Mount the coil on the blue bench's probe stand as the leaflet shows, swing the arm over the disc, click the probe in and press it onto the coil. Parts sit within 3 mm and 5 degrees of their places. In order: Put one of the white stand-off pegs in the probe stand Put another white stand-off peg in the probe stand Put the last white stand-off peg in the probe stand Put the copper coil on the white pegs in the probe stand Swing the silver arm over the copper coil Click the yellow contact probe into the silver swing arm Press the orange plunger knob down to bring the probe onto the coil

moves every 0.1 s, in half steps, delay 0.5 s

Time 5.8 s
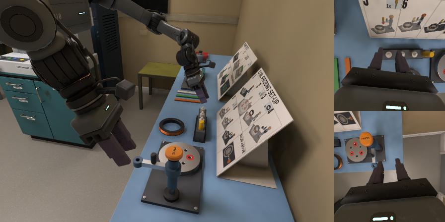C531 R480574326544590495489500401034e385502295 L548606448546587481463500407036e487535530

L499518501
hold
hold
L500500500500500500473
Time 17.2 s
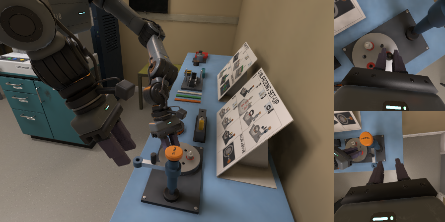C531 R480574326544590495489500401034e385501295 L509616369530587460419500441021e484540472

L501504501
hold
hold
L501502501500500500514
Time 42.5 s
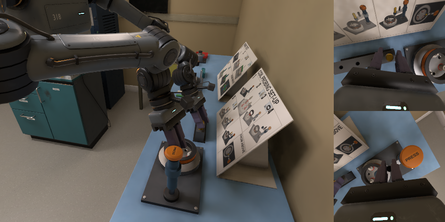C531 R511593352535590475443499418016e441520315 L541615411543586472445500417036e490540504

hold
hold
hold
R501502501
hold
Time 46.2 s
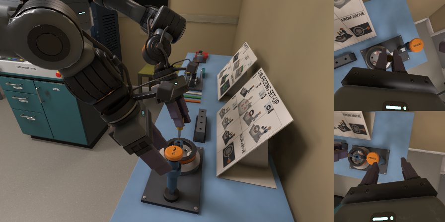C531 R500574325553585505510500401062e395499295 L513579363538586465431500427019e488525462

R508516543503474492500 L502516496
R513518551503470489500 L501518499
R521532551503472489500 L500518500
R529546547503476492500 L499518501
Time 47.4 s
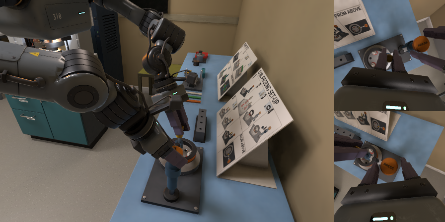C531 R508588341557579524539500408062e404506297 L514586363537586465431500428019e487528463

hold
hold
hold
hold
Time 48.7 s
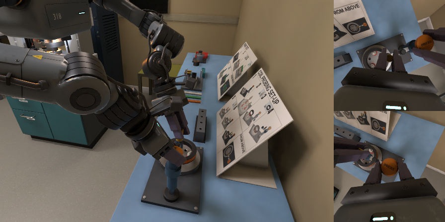C531 R508588342556579524540500408045e404506297 L514591363538585464431500428019e486530464

R501496499 L501506501
R501500499 L501498501
hold
hold
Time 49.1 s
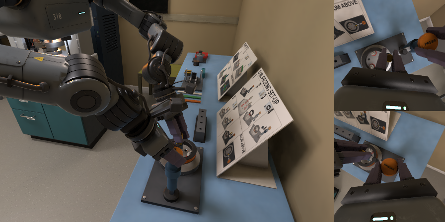C531 R508588342556579524540500408045e405506297 L514593363538585464431500428019e486530464

L503496500501500501514
hold
L501496501501500499500
hold
hold
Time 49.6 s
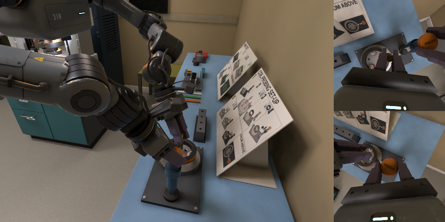C531 R508588342556579524540500408045e405506297 L514593363538585464431500428019e486530464

hold
hold
hold
hold
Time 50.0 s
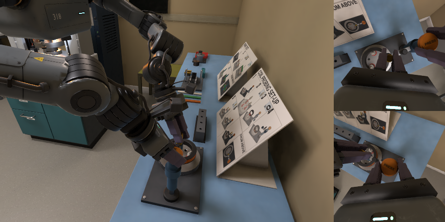C531 R508588342556579524540500408045e405506297 L514593363538585464431500428019e486530464

hold
L499498499
L500478500
R501502499 L497456506
R501510499 L489444529
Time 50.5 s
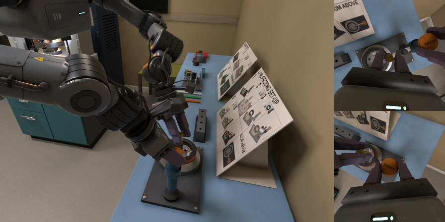C531 R508588342556579524540500408045e405506297 L514593363538585464431500428033e486530464

R500520497 L482444556500500500528
R500528497 L479454576501502501500
R500532497 L474466583503504503500e533480560
R500534497 L471474586504506504500e542450565
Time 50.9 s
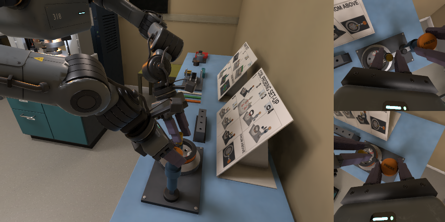C531 R508588342556579524540500408045e405506297 L514589363538586464431500428033e487529464

R500532497 L471480591507508504500e542438567
R500522497e510502502 L468484591508510506500e538432572
R500516497 L468484586507510507500e531428570
L476488570506506506500e521440557
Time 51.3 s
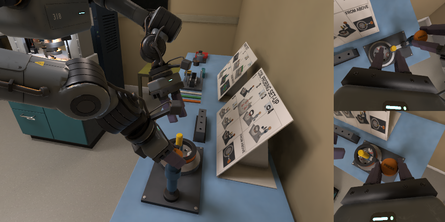C531 R508591342557579525540500408045e405508297 L509578376537586464430500428033e492528476

L483492552504504504500e510456537
L491496525504504504500e505472517
L497500508
hold
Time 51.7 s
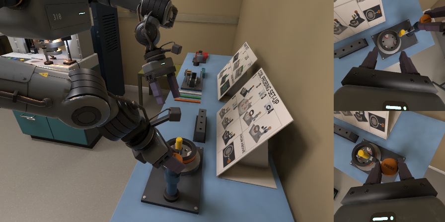C531 R508594342557578525539500408045e406508297 L502573395532588465426501433061e500513491

hold
R500510497
R500504497499500501517
R500502497
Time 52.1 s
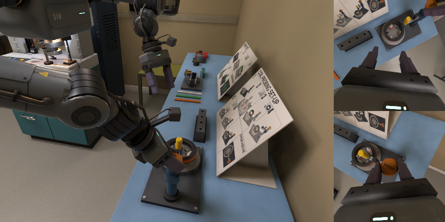C531 R508594342557578525539500408045e406508297 L499572404529590466423500436061e502507496

hold
R500502500
hold
hold
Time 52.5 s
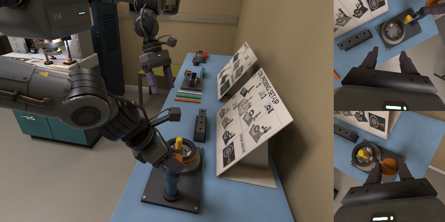C531 R508594342557578525539500408045e406508297 L499572404528590466423500436061e502507496

R497498500 L500500500
R486482494
R473464487499502501500
R457450478498508504500
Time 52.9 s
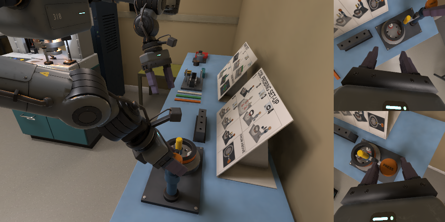C531 R508594341557579524539500408062e406508297 L499572404528590466423500436061e502507496

R446442469498512507500
R439442462498518510500
R439446462497522511500
R451458469497520511500
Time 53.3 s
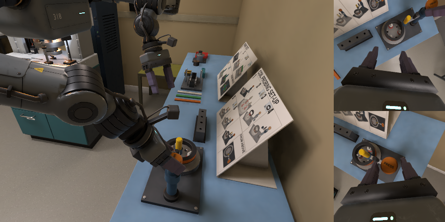C531 R504588339557579523538500408062e402506296 L499572404528590466423500436061e502507496

R465470478498516507500
R483484488498508504500
hold
hold
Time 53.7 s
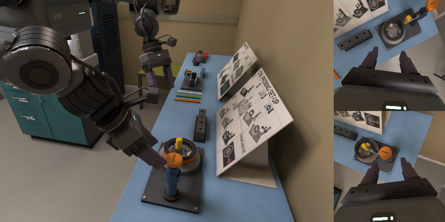C531 R492577332554583515526500404062e388499295 L499572404528590466423500436061e502507496

hold
R497500500
hold
R500500500
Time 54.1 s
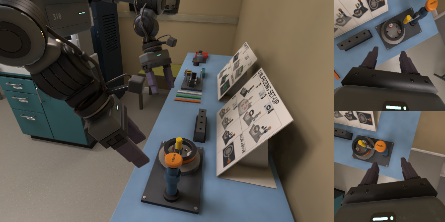C531 R488573329552585510520500402062e384497295 L499572404528590466423500436061e502507496

hold
hold
hold
hold
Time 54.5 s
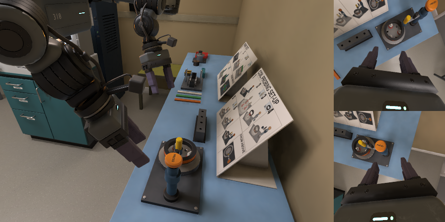C531 R488573329552585510520500402062e384497295 L499572404528590466423500436061e502507496

hold
hold
hold
hold
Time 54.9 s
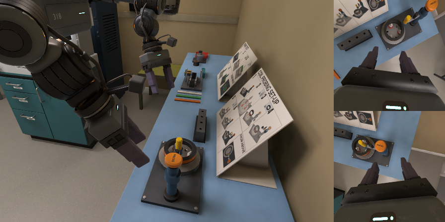C531 R488573329552585510520500402062e384497295 L499572404528590466423500436061e502507496

hold
hold
hold
hold
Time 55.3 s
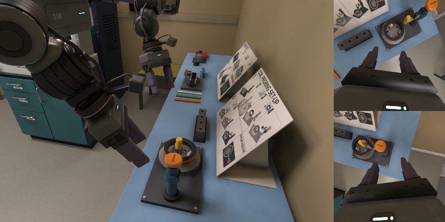C531 R488573329552585510520500402062e384497295 L499572404528590466423500436061e502507496

done
